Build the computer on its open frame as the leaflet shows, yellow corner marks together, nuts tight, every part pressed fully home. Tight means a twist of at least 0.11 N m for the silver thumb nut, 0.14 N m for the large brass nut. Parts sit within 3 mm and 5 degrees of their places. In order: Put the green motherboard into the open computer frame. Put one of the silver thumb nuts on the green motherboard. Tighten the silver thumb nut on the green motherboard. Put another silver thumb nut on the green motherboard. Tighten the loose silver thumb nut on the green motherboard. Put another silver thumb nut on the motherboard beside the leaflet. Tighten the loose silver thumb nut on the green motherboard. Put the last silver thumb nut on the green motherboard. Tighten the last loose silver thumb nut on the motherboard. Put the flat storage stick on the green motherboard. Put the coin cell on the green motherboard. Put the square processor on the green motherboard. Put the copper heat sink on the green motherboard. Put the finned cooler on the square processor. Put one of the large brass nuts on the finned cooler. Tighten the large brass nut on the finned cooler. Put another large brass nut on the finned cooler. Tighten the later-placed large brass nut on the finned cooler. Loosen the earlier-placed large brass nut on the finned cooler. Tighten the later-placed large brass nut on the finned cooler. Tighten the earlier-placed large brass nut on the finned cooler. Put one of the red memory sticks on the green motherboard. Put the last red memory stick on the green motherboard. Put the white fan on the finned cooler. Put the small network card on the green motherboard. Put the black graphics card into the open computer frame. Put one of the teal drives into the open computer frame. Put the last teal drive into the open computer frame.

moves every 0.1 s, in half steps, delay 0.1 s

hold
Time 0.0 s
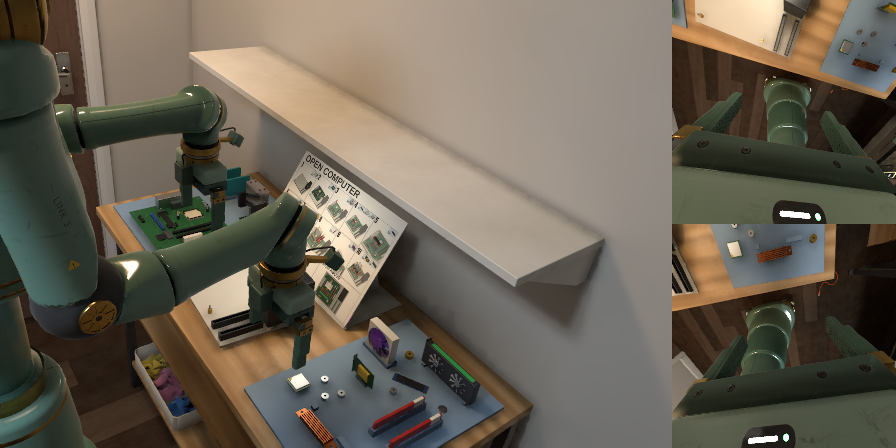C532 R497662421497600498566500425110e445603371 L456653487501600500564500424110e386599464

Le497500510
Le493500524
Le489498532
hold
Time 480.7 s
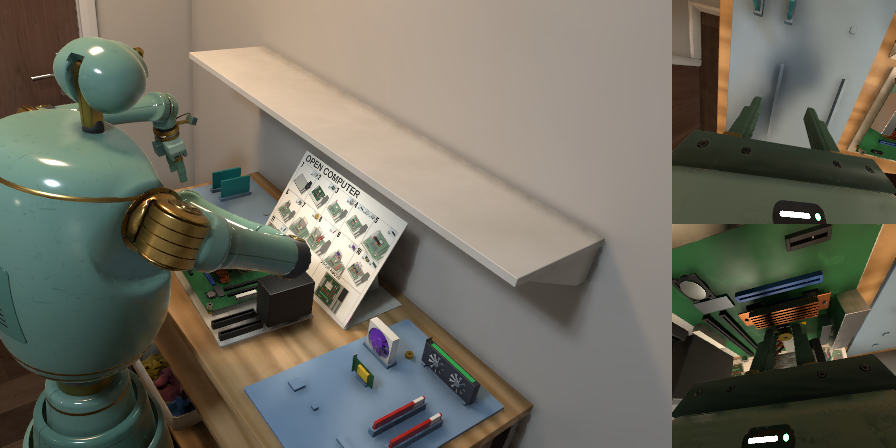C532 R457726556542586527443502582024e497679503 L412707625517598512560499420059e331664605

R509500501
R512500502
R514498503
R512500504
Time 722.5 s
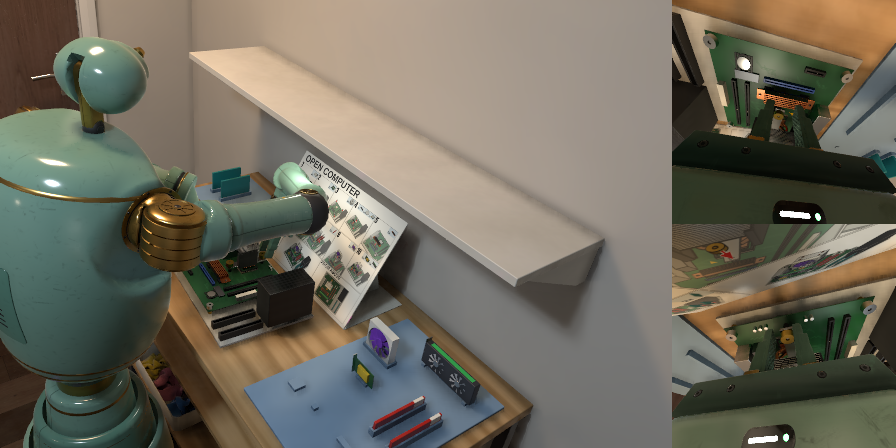C532 R479726570473595483557502418025e503654510 L443718551524596516444501583027e386686591

R485498495
R483498494
R483498494
R483498494
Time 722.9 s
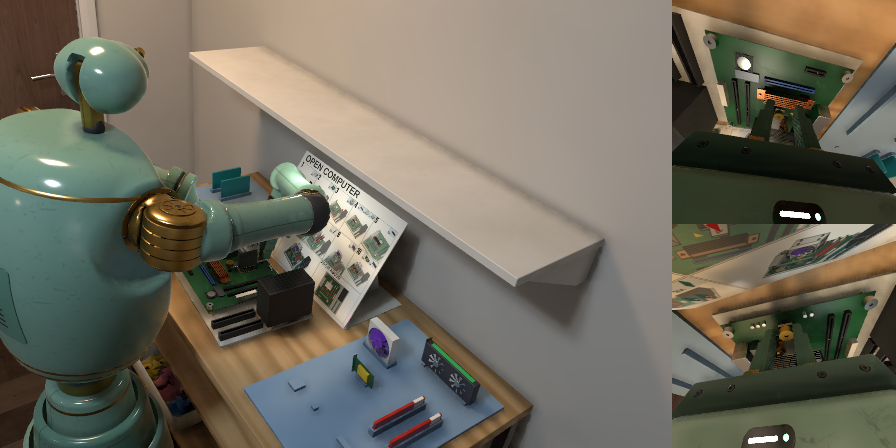C532 R477726568473595483557501418025e504654510 L443718551524596515444501583027e386686592

R491498493
R498498490
R504498488
R506498489
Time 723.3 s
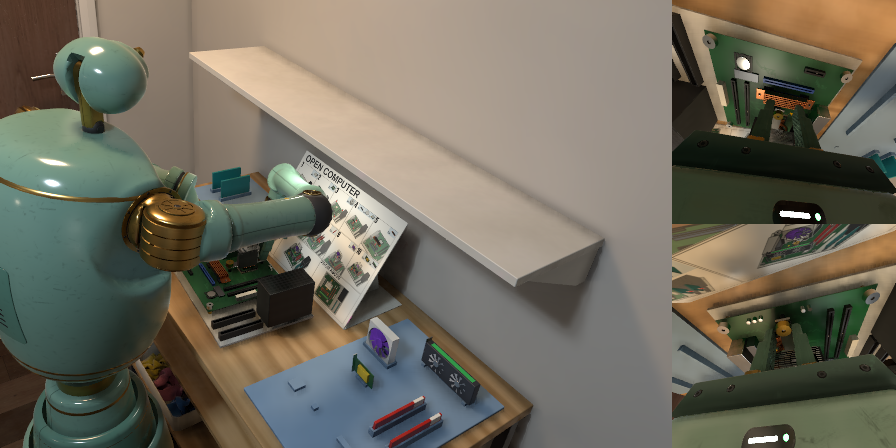C532 R476726566473595483557502418024e505654508 L443718551524596515444501583027e386686592

R507500495
R510500498
R516500502
R519500505
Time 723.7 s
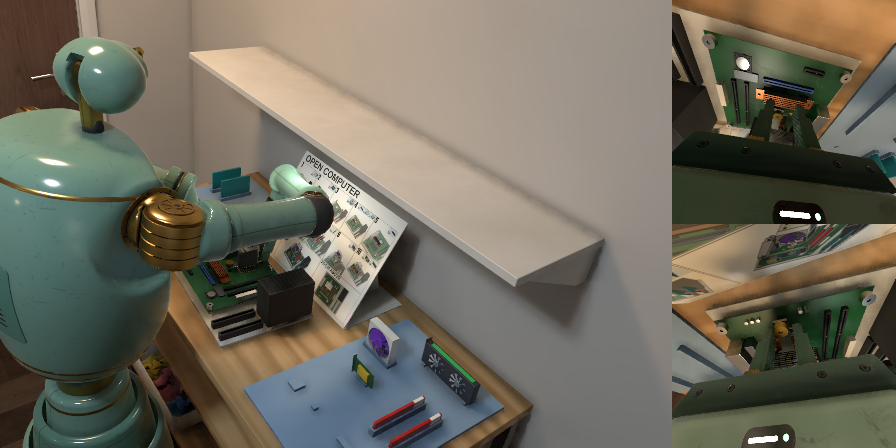C532 R477726566472595483557503418025e506654507 L443718551524596515444501583027e386686592

R519500505
R519500505
R510500504
R499500507
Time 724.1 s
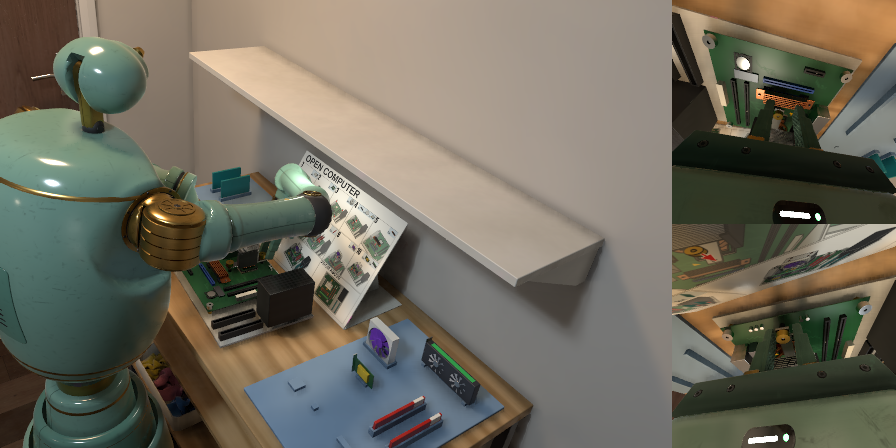C532 R480726568472595484557503418025e505654508 L443718551524596515444501583027e386686592

R495500509
R492500507
R493500503
R493500499
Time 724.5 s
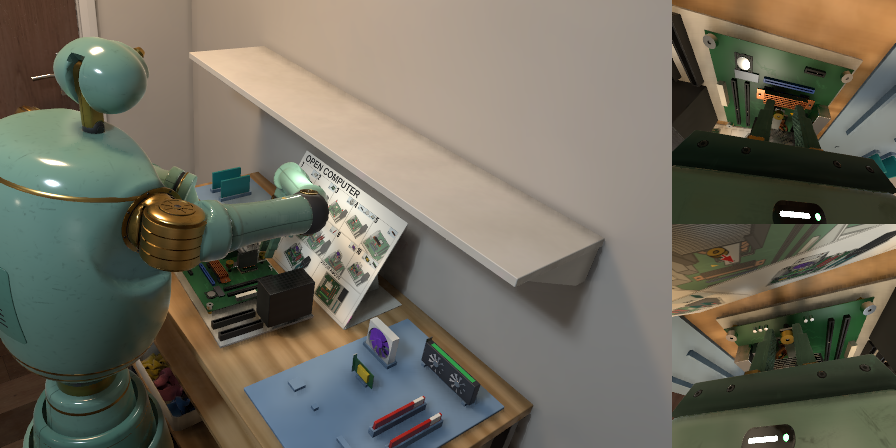C532 R479726570473595483557502418024e503655510 L443718551524596515444501583027e386686591

R493498499
R494498500
hold
hold
R490498497
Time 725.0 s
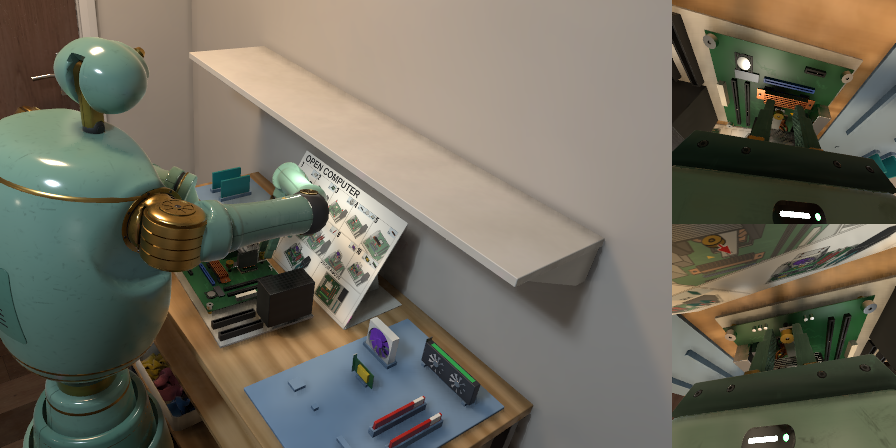C532 R479726569473595483557502418025e503655510 L443718551524596515444501583027e386686592

R484498493
R483498494e504492499
R484498493
R491498493
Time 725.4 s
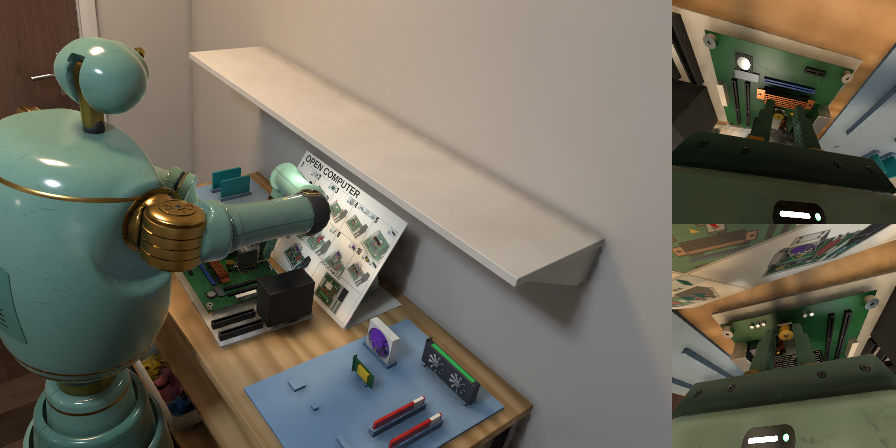C532 R477726568473595483557501418025e504654510 L443718551524596515444501583027e386686592

R498498494
R505498496
R508498499
R508500503
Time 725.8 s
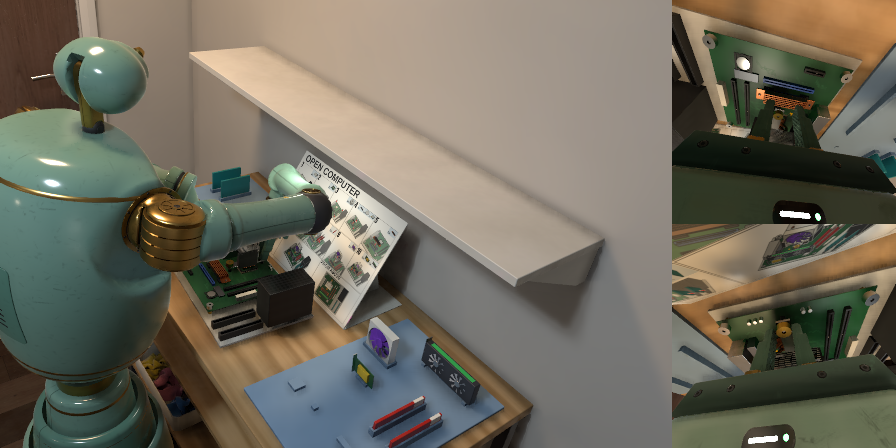C532 R477726567473595483557502418024e505653509 L443718551524596515444501583027e386686592

R506500504
R503498503
hold
hold
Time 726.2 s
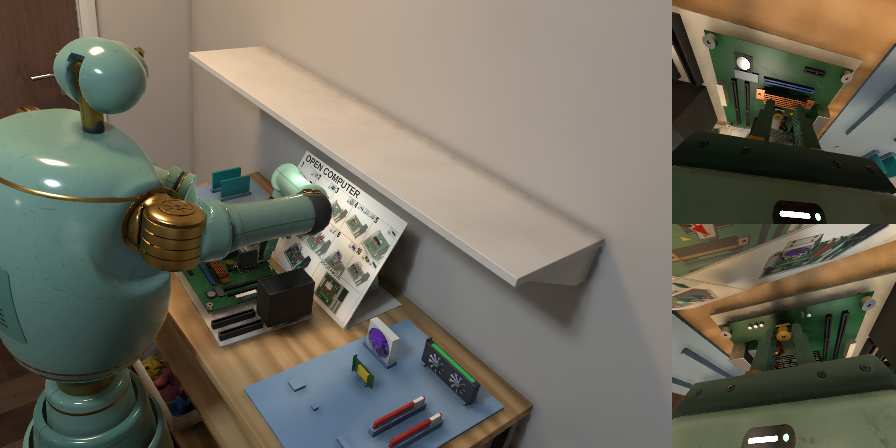C532 R478726568472595483557502418024e505654509 L443718551524596515444501583027e386686592

hold
hold
R494500496
R491500493
R491500493
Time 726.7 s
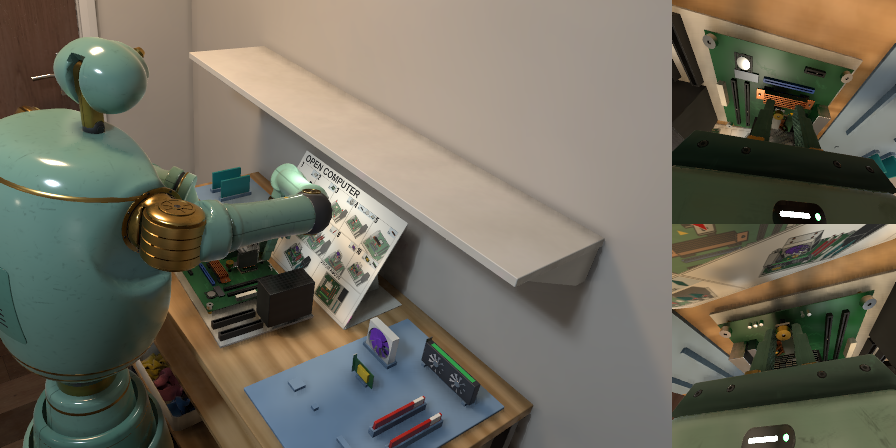C532 R477726567472595483557502418024e505653509 L443718551524596515444501583027e386686592

R491498495
R497498493
R503500490
R507500495
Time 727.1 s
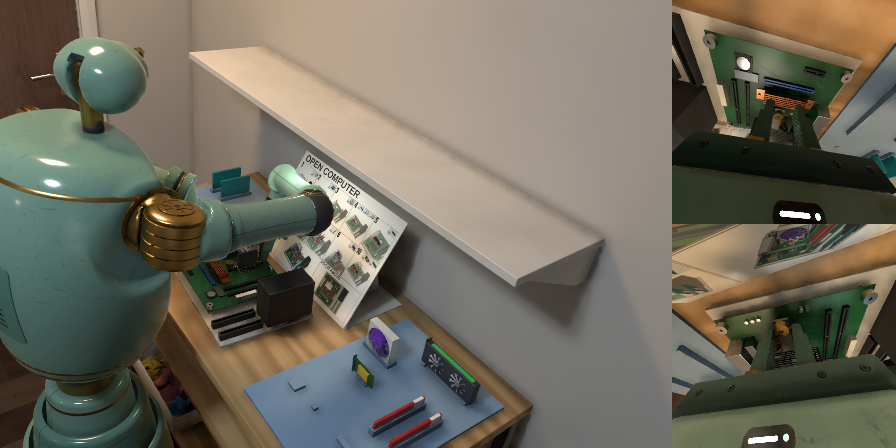C532 R476726566472595483557502418025e506653508 L443718551524596515444501583027e386686592

R510500498
R514500503
R517500504
R517500504
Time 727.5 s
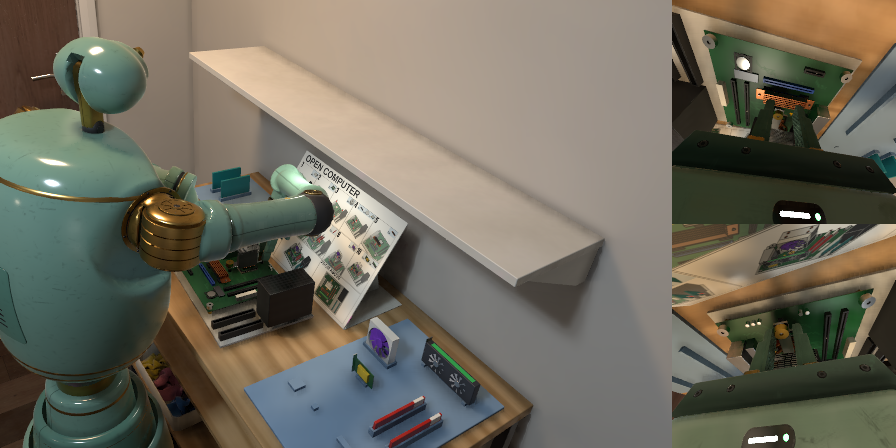C532 R478726567472595483557503418025e506653508 L443718551524596515444501583027e386686592

R517500504
R509500505
R502500506
R497498508
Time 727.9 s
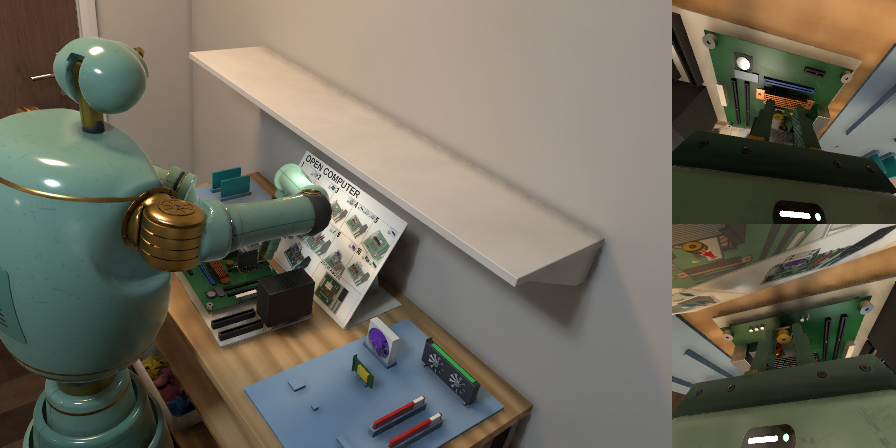C532 R480726568472595483557502418024e505654509 L443718551524596515444501583027e386686592

R491498510
R491498506
R491498499
R484498498
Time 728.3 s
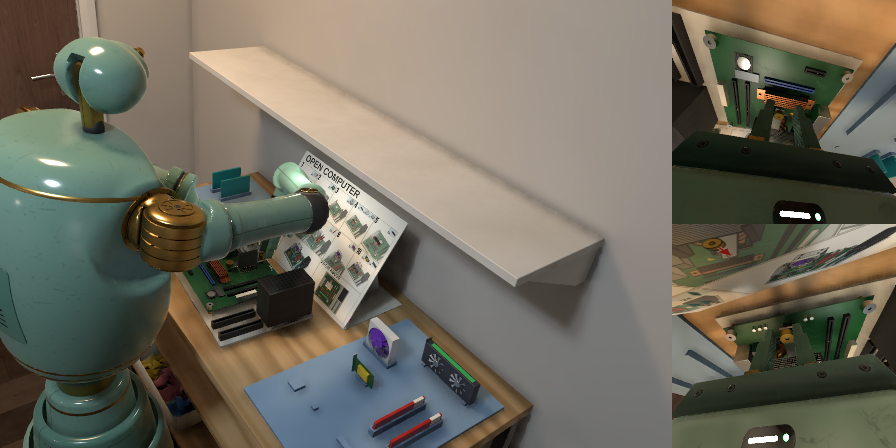C532 R479726569473595483557501418025e503654510 L443718551524596516444501583027e386686592

R481500495
R481500495
R483498494
R491498493
